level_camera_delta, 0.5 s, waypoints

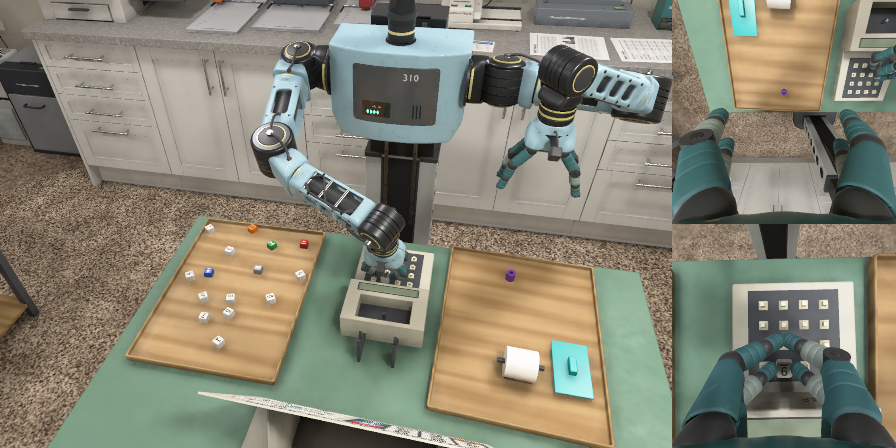R 81 848 823, 10 91 41, 97 0 -24, 0, tips 19 -6 129, 19 5 130, -19 15 131, -19 -15 131. L 359 609 806, 0 100 0, -97 0 24, 112, tips 19 66 131, 19 -66 131, -19 -66 131, -19 66 131. Base. Camera 909, -2 66 75, 100 4 0

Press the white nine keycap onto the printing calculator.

R500504500t500510495i500484491m500480491r500520491 L500500500 B500500500
